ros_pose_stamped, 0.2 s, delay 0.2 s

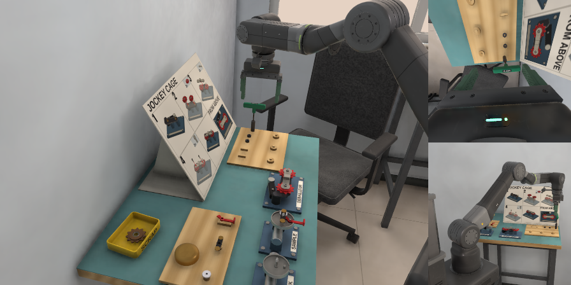R 757 -138 148, 0 0 -100, 88 47 0, 100. Base. Camera 152 750 635, 57 -63 -53, -74 -68 1
pose: {position: {x: 0.7568, y: -0.1384, z: 0.1484}, orientation: {x: -0.516, y: -0.856, z: 0.002, w: 0.001}}
gripper: {position: 0.1000}
base: {forward: 0.0000, left: 0.0000, turn_left: 0.000}

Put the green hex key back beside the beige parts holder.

pose: {position: {x: 0.6915, y: -0.1251, z: 0.1586}, orientation: {x: -0.516, y: -0.856, z: 0.002, w: 0.002}}
base: {forward: 0.0001, left: 0.0000, turn_left: 0.000}
